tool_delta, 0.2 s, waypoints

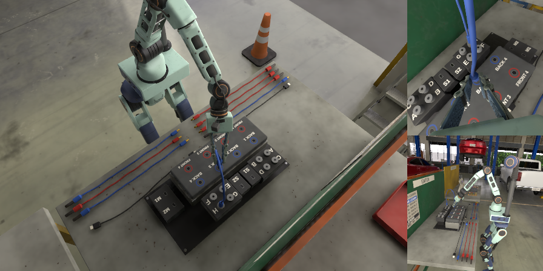R 52 969 452, 3 81 -58, -100 -2 -7, 20. Base. Camera 1161, -1 87 50, 100 1 0

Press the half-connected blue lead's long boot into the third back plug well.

R495500505500499500490 B500500500
